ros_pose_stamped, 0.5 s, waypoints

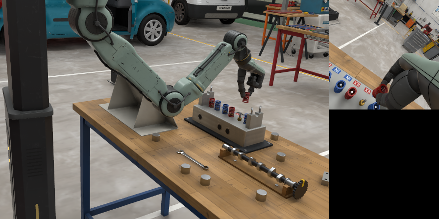R 754 57 1068, 1 0 -100, 99 17 1, 9, tips 19 36 148, 21 74 150, 8 54 76, -13 52 68. Base. Camera -232 -1195 1549, 41 84 -35, 91 -42 7
pose: {position: {x: 0.7540, y: 0.0566, z: 1.0684}, orientation: {x: 0.644, y: 0.765, z: 0.003, w: 0.005}}
gripper: {position: 0.0089}
thumb: {thumb_x: 0.0193, thumb_y: 0.0361, thumb_z: 0.1483}
index: {index_x: 0.0212, index_y: 0.0741, index_z: 0.1496}
middle: {middle_x: 0.0084, middle_y: 0.0540, middle_z: 0.0758}
ring: {ring_x: -0.0133, ring_y: 0.0519, ring_z: 0.0676}
base: {forward: 0.0000, left: 0.0000, turn_left: 0.000}

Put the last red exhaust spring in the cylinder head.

pose: {position: {x: 0.7404, y: 0.0606, z: 1.0304}, orientation: {x: 0.643, y: 0.766, z: 0.000, w: 0.000}}
gripper: {position: 0.0000}
thumb: {thumb_x: 0.0216, thumb_y: 0.0540, thumb_z: 0.1431}
index: {index_x: 0.0240, index_y: 0.0565, index_z: 0.1436}
middle: {middle_x: 0.0084, middle_y: 0.0537, middle_z: 0.0761}
ring: {ring_x: -0.0133, ring_y: 0.0520, ring_z: 0.0676}
base: {forward: 0.0001, left: 0.0000, turn_left: 0.000}
